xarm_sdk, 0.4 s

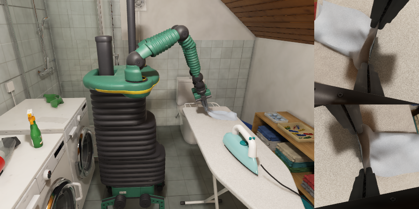R 550 -24 942, 35 11 -93, 94 -8 34, 2. L 560 77 939, 32 -17 -93, -94 8 -34, 2. Base. Camera 117 -1337 1524, 5 92 -38, 100 -6 0
right.set_servo_cartesian([550.5, -24.2, 941.6, 159.9, -7.8, 87.7])
right.set_gripper_position(17)
left.set_servo_cartesian([559.9, 76.5, 939.1, -160.1, -7.4, -97.7])
left.set_gripper_position(17)
base.move(0.0, 0.0, 0.0)

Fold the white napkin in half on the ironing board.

right.set_servo_cartesian([507.5, -25.7, 980.4, 166.1, -7.8, 86.9])
right.set_gripper_position(0)
left.set_servo_cartesian([517.8, 74.8, 978.1, -166.5, -7.5, -96.8])
left.set_gripper_position(1)
